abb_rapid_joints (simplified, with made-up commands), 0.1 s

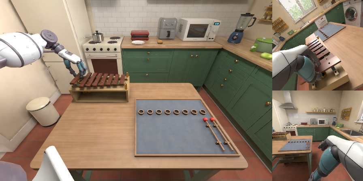R joints 14 58 64 111 117 -102 3, 401 -551 1153, -7 55 -83, 92 35 15, 119, tips 21 -13 152, 30 130 154, 6 130 155. L joints 132 101 -99 76 123 -84 -76, 463 806 988, 0 -1 -100, -65 76 -1, 23, tips 21 -35 154, 34 -79 155, 9 -79 155. Torso joints 406. Base. Head 40 38. Camera 212 57 1370, 60 51 -61, 65 -76 0
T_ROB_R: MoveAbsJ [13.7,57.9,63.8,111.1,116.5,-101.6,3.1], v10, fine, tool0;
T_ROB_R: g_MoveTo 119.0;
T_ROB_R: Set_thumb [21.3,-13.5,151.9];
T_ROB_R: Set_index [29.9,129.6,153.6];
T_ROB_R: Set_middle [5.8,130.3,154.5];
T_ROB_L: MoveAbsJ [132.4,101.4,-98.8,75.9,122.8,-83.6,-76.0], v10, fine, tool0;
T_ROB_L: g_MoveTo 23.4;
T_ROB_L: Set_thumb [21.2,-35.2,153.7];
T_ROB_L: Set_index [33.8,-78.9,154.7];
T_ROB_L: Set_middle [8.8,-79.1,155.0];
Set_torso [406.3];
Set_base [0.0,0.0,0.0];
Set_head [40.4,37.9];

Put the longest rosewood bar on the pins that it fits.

T_ROB_R: MoveAbsJ [13.6,57.9,63.8,111.1,116.5,-101.7,3.1], v10, fine, tool0;
T_ROB_R: Set_thumb [21.3,-13.4,152.0];
T_ROB_R: Set_index [30.0,129.5,153.6];
T_ROB_R: Set_middle [5.7,130.2,154.5];
T_ROB_L: MoveAbsJ [132.5,101.3,-99.4,75.7,122.7,-83.3,-76.4], v40, fine, tool0;
T_ROB_L: g_MoveTo 8.1;
T_ROB_L: Set_thumb [21.6,-46.3,151.3];
T_ROB_L: Set_index [33.2,-73.9,153.4];
T_ROB_L: Set_middle [8.5,-73.8,153.0];
Set_base [0.1,-0.1,0.0];
